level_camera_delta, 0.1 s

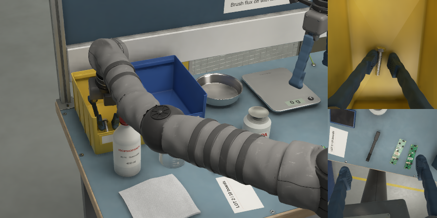R 364 654 1109, 0 100 0, 72 0 69, 124. L -140 905 1234, -6 98 20, 98 2 21, 21. Camera 925, 1 57 82, 100 -2 0

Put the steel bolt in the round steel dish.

L501503496500500500479
